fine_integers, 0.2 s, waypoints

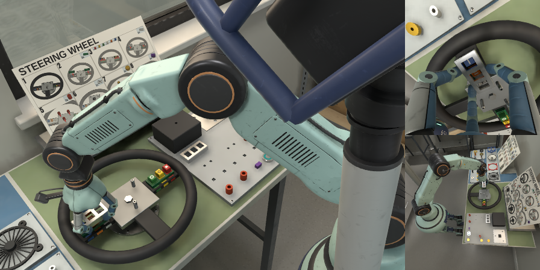R 488 297 76, 5 0 -100, 44 -90 3, 46, tips 0 -30 146, 32 17 147, -23 13 146. Base. Camera -84 494 823, 51 -53 -68, -75 -66 -5
48850,29706,7605,30446,7104,811,4559,0,-2955,14555,3211,1737,14713,-2313,1257,14559,0,0,0

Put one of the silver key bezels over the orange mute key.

48848,29692,7282,30444,7104,805,3071,0,-2563,14416,2110,1070,14412,-1930,1323,14428,3,-7,0
